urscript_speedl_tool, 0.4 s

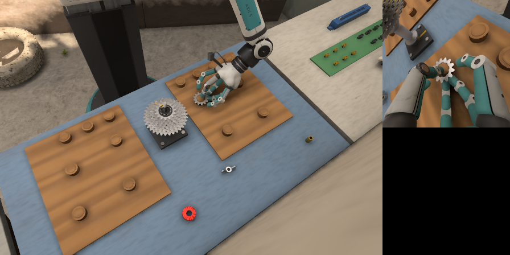R 97 745 540, -64 69 -33, 62 72 32, 13, tips 0 -22 146, 43 -14 146, 7 9 147, -7 9 147, -43 -14 146. Base. Camera 770, 4 88 47, 100 -5 0

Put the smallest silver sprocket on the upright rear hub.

speedl(in_tool([0.000, 0.000, 0.000, 0.00, 0.00, 0.00]), a=5)
rq_move(242)
set_thumb([0.000, 0.012, 0.000])
set_index([0.000, 0.000, 0.000])
set_middle([0.000, 0.000, 0.000])
set_ring([0.000, 0.000, 0.000])
set_little([0.000, 0.000, 0.000])
set_base([0.000, 0.000, 0.000])
